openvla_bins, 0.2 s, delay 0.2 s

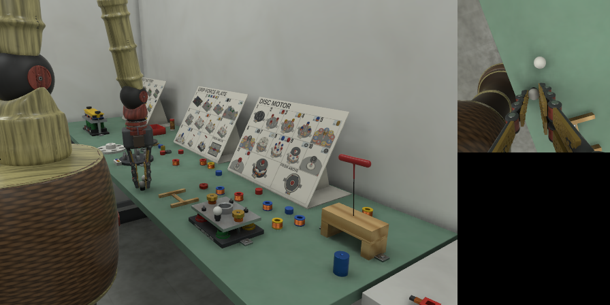R -284 93 1192, 2 96 28, 95 -11 29, 20. Base. Camera 449, -1 -96 -28

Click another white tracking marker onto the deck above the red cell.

135 118 116 128 122 126 0 128 128 128
